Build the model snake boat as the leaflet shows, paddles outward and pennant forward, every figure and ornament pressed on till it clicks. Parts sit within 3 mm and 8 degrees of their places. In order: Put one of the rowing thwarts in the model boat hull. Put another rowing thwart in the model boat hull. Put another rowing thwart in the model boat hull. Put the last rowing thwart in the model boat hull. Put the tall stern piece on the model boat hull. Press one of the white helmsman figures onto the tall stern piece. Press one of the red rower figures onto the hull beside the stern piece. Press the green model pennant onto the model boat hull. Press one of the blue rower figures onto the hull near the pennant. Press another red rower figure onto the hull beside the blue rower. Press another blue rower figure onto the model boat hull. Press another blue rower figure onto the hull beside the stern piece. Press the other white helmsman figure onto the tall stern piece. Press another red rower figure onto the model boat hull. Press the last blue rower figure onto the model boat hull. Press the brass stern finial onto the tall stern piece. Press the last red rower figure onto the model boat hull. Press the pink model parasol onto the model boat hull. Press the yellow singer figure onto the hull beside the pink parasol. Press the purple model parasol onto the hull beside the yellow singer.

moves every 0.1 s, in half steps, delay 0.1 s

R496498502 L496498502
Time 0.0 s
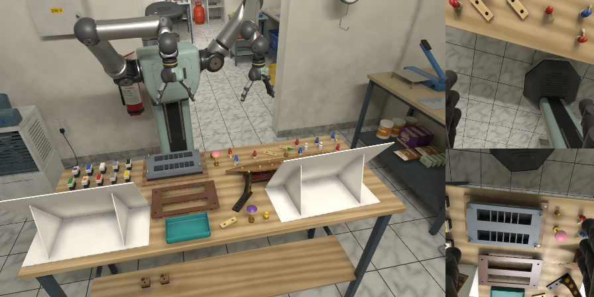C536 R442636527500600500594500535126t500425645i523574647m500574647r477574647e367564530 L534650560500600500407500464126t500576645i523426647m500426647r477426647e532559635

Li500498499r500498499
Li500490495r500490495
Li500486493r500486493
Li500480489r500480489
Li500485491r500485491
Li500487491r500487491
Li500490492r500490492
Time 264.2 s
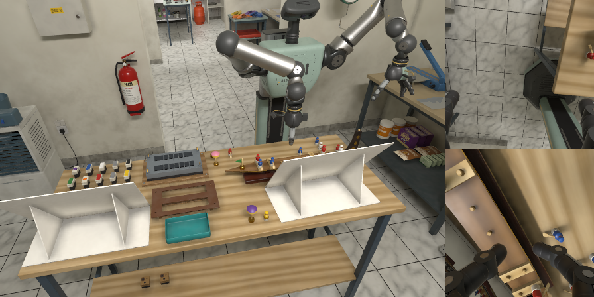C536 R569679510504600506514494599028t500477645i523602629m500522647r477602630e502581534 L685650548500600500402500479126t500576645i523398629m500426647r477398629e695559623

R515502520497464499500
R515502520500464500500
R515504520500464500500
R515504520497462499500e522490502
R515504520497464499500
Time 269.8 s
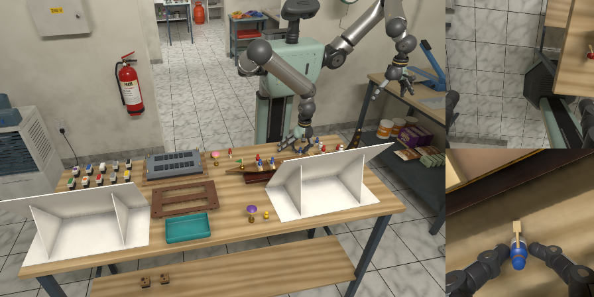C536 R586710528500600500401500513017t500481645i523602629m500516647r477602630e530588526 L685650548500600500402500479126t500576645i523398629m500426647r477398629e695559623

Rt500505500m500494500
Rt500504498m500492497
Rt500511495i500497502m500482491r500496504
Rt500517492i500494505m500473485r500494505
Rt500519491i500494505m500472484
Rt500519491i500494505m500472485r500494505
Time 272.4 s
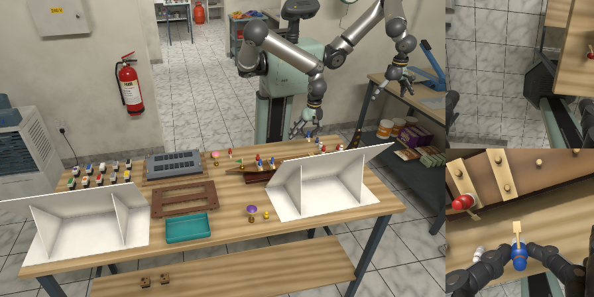C536 R593681519498600499400498501011t500484644i523584643m500513647r477579645e530571537 L685650548500600500402500479126t500576645i523398629m500426647r477398629e695559623

R534478451501486502500
R538482450499486503500
R540496449498486501500
R541512446498486501500
R533528454498488501500
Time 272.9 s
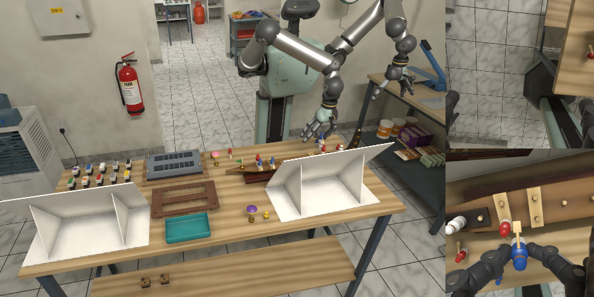C536 R603678505497600499401497487011t500484644i523584643m500513647r477579645e544574537 L685650548500600500402500479126t500576645i523398629m500426647r477398629e695559623

R520540470500492500500
R509544485
R500540496497498499500e508532482
R498534501e501530480
R497524503
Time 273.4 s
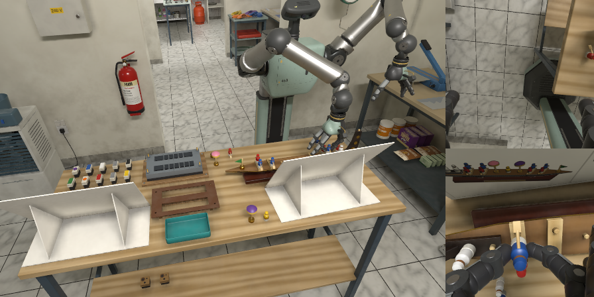C536 R608688499496600499402496482011t500484644i523584643m500513647r477579645e549583532 L685650548500600500402500479126t500576645i523398629m500426647r477398629e695559623

R496512502
hold
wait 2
R499498503t500525487m500462476
R499500503t500527486m500460474r500499500
R499502503m500460473
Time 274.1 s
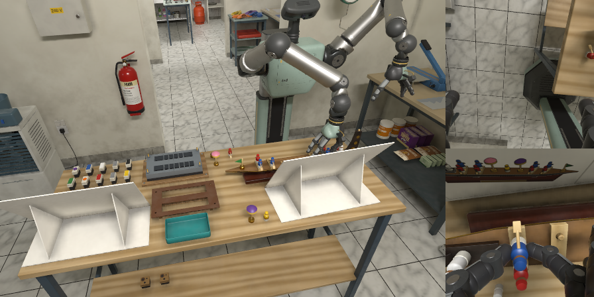C536 R608691499496600498402496482011t500484644i523584643m500513646r477579645e549584531 L685650548500600500402500479126t500576645i523398629m500426647r477398629e695559623

R499502503
R499502503
R496504502
R496504502
hold
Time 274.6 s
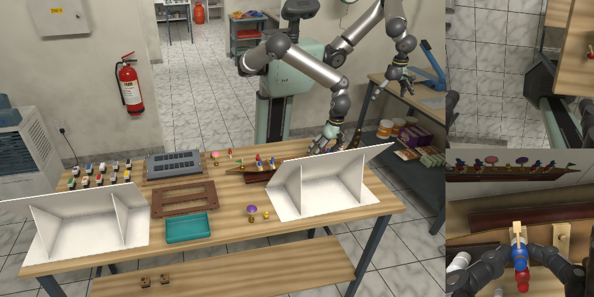C536 R608692499496600498402496482011t500484644i523584643m500513646r477578645e549584531 L685650548500600500402500479126t500576645i523398629m500426647r477398629e695559623

R499502503
R499504503
R498506501
R498506501
R498506501
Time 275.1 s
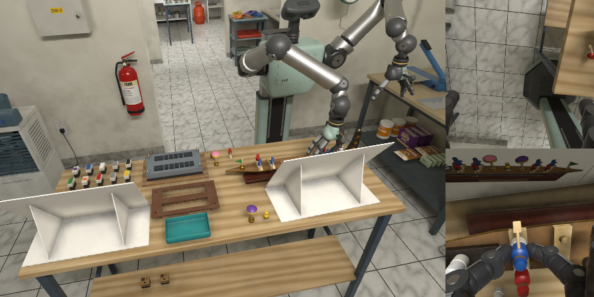C536 R608693499496600498402496482011t500484644i523584643m500513646r477578645e549585531 L685650548500600500402500479126t500576645i523398629m500426647r477398629e695559623

R498508501
R499510503
R499514503
hold
hold
